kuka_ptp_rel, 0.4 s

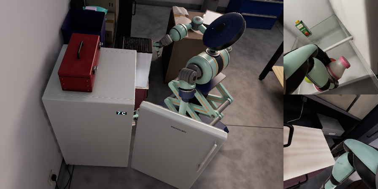R joints 98 20 -102 108 -124 79 -86, 535 6 641, 0 0 -100, 100 0 0, 96, tips 15 -12 123, 21 106 124, 4 106 125, -13 107 122. L joints -22 13 11 97 -12 -53 59, 327 432 242, 3 -6 -100, -58 -81 3, 35, tips 15 -21 124, 20 -71 126, 4 -70 125, -13 -72 121. Torso joints 67. Camera -424 1271 1852, 42 -52 -75, -70 -71 10

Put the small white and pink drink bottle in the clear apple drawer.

R: PTP_REL {A1 -0.01, A2 0.00, A3 -0.02, A4 0.06, A5 -0.05, A6 0.03, A7 0.07}
L: PTP_REL {A1 9.46, A2 -0.63, A3 -8.00, A4 -19.93, A5 -7.86, A6 1.37, A7 2.25}
L: GRIP(20.1)
